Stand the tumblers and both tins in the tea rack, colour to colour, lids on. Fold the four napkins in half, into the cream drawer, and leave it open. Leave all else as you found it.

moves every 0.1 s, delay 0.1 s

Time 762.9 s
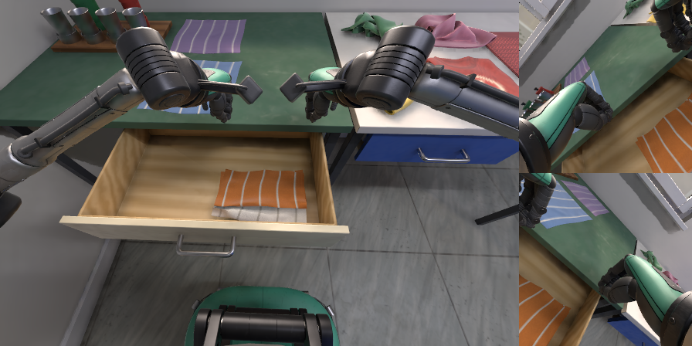C559 R528577334500599514487486598000t515543623i521551626m504549625r487551622l472553609e608548267 L480577335500599514479514403000t515458623i521449625m504451625r488449622l472447609e399561274

Lt503481492i499513495 B496562501
B496564501
B495563501
B496560501
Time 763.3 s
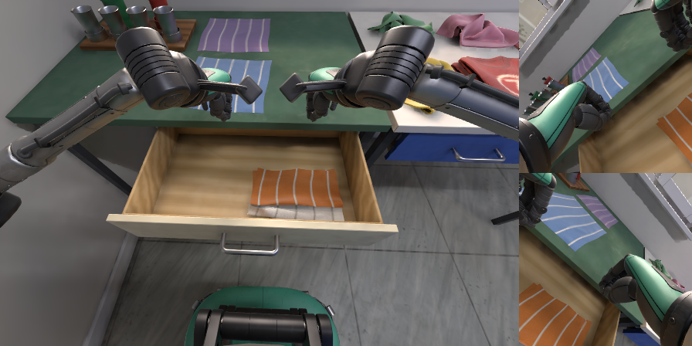C559 R529577334501599514487486598000t514544623i519552626m504549624r487551622l472553609e609547267 L481578335500599514479514403000t514455623i521449626m505451625r488449622l472447609e400561274

B496553501
B497545501
B497535500
B499523500
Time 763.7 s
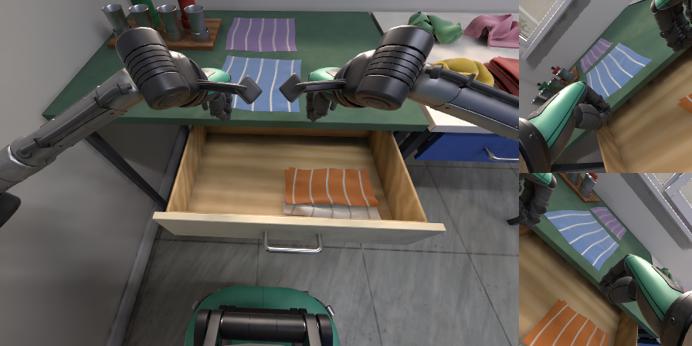C559 R529577334501599514487486598000t514544623i519552626m504549624r487551622l472553609e609548267 L481578335501599514479514403000t514455623i521449626m505451625r488449622l472447609e400561274

B499511500
hold
hold
hold
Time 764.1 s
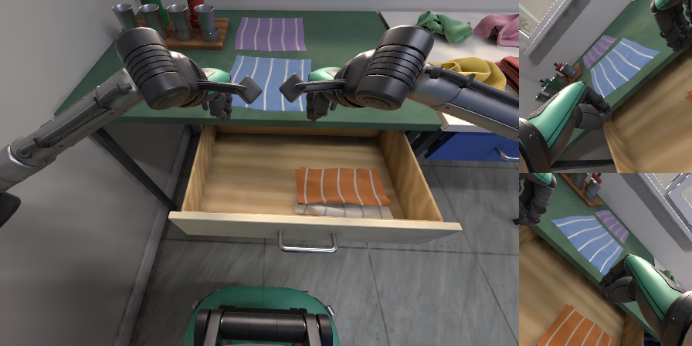C559 R528577334501599514487486598000t514544623i519552626m504549624r487551622l472553609e609547267 L480578335500599514479514403000t514455623i521449626m505451625r488449622l472447609e400561274

hold
R500500505 L499501506
R501501510499500500500 L500502512499500500500
R502502517 L502502520
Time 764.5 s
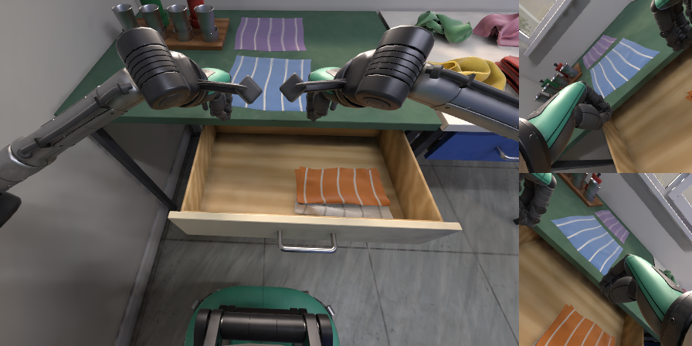C559 R529577334501599514487486598000t514544623i519552626m504549624r487551622l472553609e609548267 L481578335500599514479514403000t514455623i521449626m505451625r488449622l472447609e400561274

R502504523498500500500 L502502526498500500500
R501504528498500500500 L502503532498501500500
R501505530498501500500 L502505536498501500500
R501506530498501500500 L501506538498500499500
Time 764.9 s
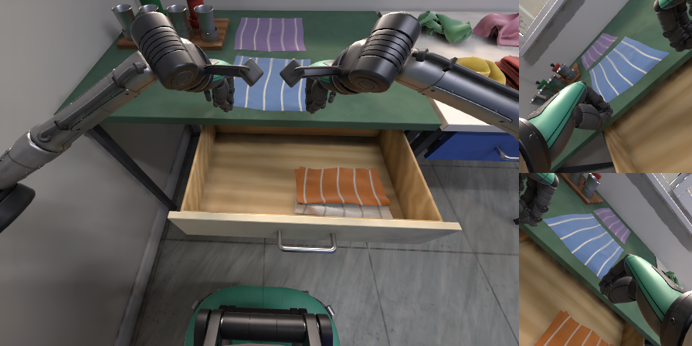C559 R529579343501599511487489599000t514544623i519552626m504549624r487551622l472553609e605548270 L481579345500599511479511403000t514455623i521449626m505451625r488449622l472447609e404561278

R501507530498500500500 L501506537498500499500
R500509530498500500500 L501507533498500500500
R500511527498500500500e487499511 L502509529498500500500
R499514521 L501513522
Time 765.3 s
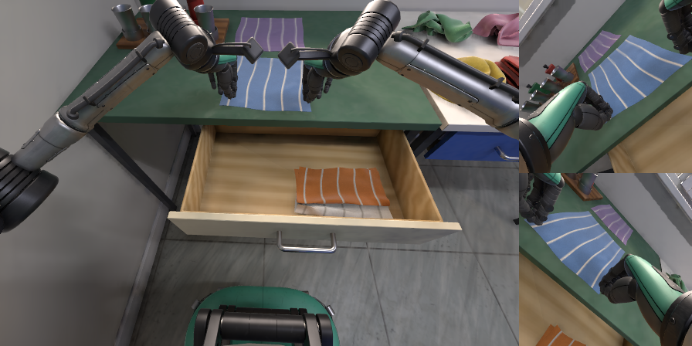C559 R530582355501600508488492599000t514544623i519552626m504549624r487551622l472553609e600549275 L482582360500600507478507403000t514455623i521449626m505451625r488449622l472447609e411560283

R499515514499500500500 L500514516499500500500
R500514507 L500513509
R501509504 L500509505
R502504502
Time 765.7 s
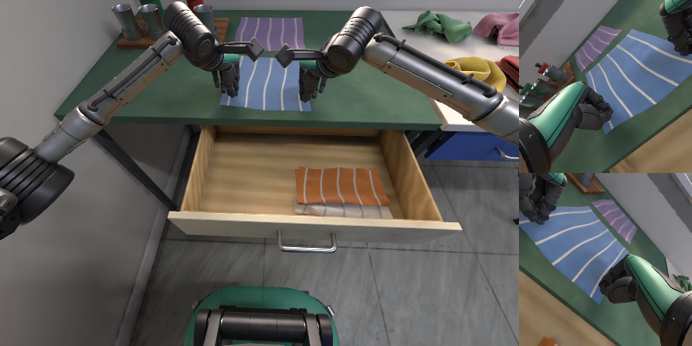C559 R529588361501600505488495599000t514544623i519552626m504549624r487551622l472553609e596550277 L482587367500600504478504403000t514455623i521449626m505451625r488449622l472447609e415561285

L500501500
hold
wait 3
R500501500 L500501500
hold
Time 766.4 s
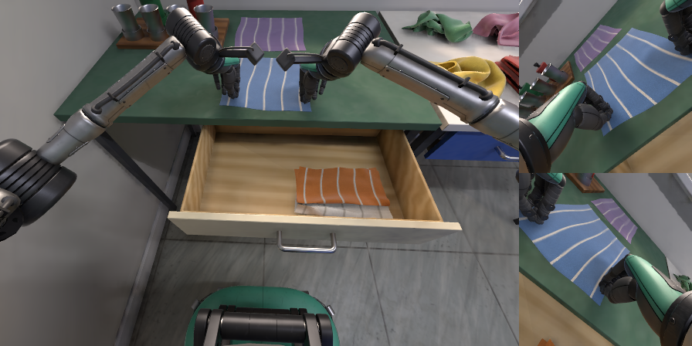C559 R530589362501600506488494599000t514544623i519552626m504549624r487551622l472553609e596550277 L482588367500600505478505403000t514455623i521449626m505451625r488449622l472447609e415561284

R500502499 L500502500
R500502499 L500502500
R500502500 L500502499
R500502500i500484494m501494498r500496500l500497500 L500501499
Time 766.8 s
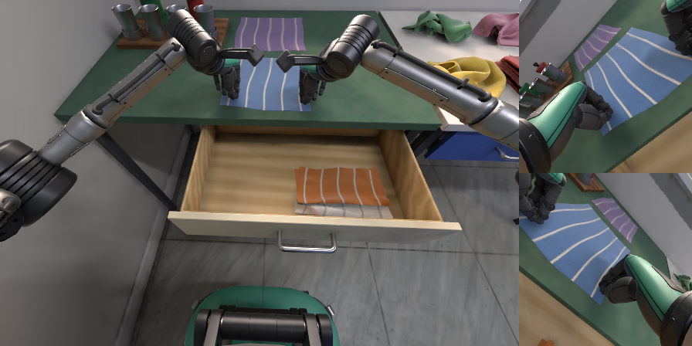C559 R530590362501600506488494599000t514544623i519552626m504549624r487551622l472553609e596551277 L482589367500600505478505403000t514455623i521449626m505451625r488449622l472447609e415561284

Rl500496500 L500502500i498516493m500506497r500504500l500504500
R500502500
R500502500 L500503500
Li494509496
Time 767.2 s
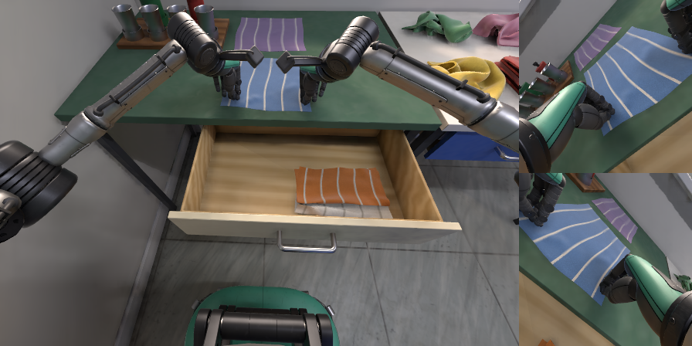C559 R530590362501600506488494599000t513544623i517551626m505548625r487547622l472549609e596551277 L482590368500600505478505403000t515453622i525455624m504451624r488453622l472451610e415562284

hold
hold
Li500512495
hold
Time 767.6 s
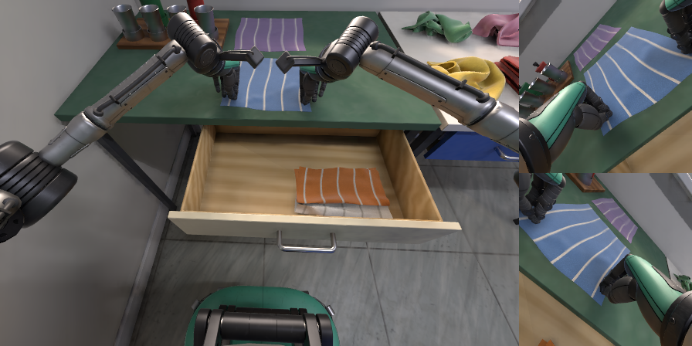C559 R530590362501600506488494599000t513544623i517551626m505548625r487547622l472549609e596551278 L482590367500600505478505403000t511453622i520454624m504450625r488453622l472451609e415562284

hold
Lm501507497
R500503500 L500502500
hold
R500503499 L500502499
R500502498 L500503498
R500503496 L500503495
R500503493 L500503492
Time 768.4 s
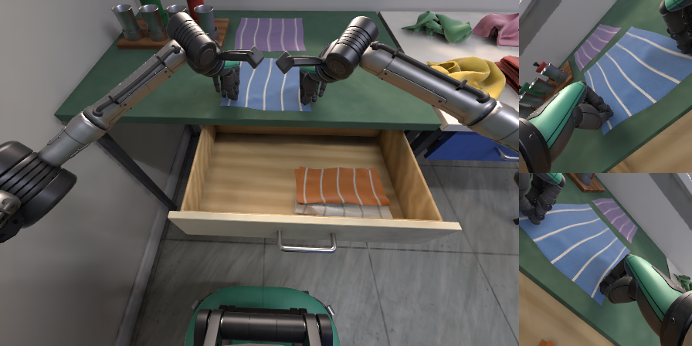C559 R530590362501600506488494599000t513544623i517551626m505548625r487547622l472549609e596551277 L482590367500600505478505403000t512453622i521454624m504450625r488453622l472451609e415562284

R500503491 L500503489
R500503489 L500503486
R499503488 L500503485
R499502487 L499502484
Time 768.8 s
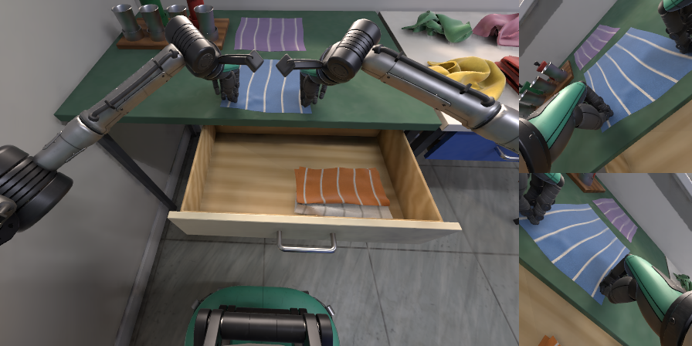C559 R530590359501600506488494599000t513544623i517551626m504549625r487547622l472549609e598551276 L482589363500600506478506403000t512453622i521454624m504449626r488453622l472451609e412563282

R499503487 L499502484
R499502488 L499503484
R500502489 L499502486
R500502490 L499502488
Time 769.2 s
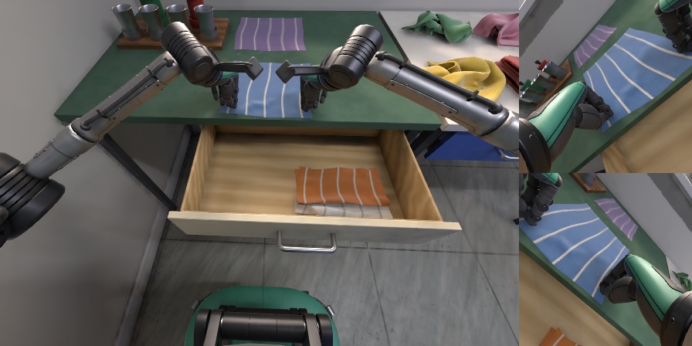C559 R529590355501600506488494599000t513544623i517551626m504549625r487547622l472549609e599552274 L482589358500600506478506403000t512453622i521454624m504449626r488453622l472451609e410564280

R500503493 L500502490
R499503494 L500502493
L500502495
hold
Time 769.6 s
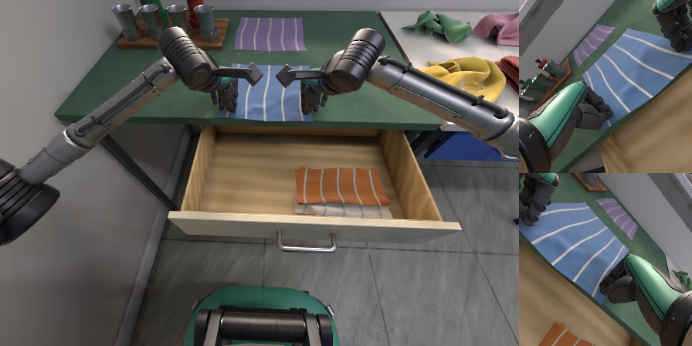C559 R529590352501600506488494599000t513544623i517551626m504549625r487547622l472549609e600552273 L481589354500600506478506403000t512453622i521454624m504449626r488453622l472451609e409564279

hold
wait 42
R500502497 L500502497
R500502496 L500502496
R500503496 L499502494
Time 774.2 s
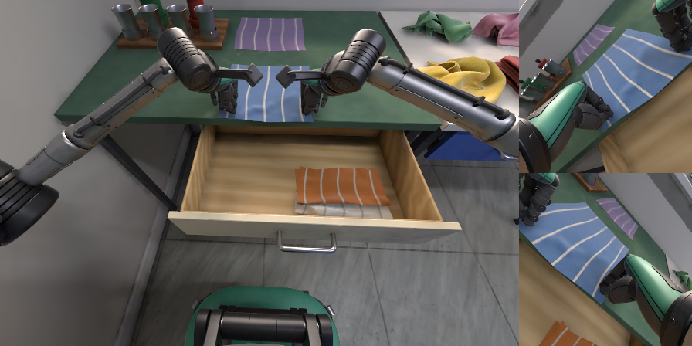C559 R529590352501600506488494599000t513544623i517551626m504549625r487547622l472549609e601552273 L481589353500600505478505403000t512453622i521454624m504449626r488453622l472451609e408564279

R499503496 L499502493
R499502495 L500502493
L500502494
R500503497
